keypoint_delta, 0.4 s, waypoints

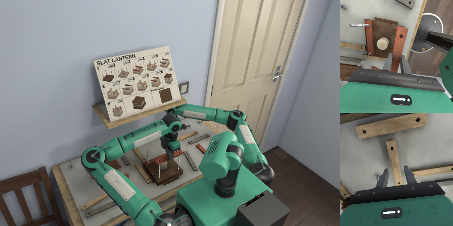R 47 1093 1299, 0 100 0, 84 0 54, 44. L 37 968 988, 0 100 0, 54 0 -84, 23. Base. Camera 1139, 2 58 82, 100 -4 0

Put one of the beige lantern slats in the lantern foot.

R500500500 L501510500488500517511500480 B500500500
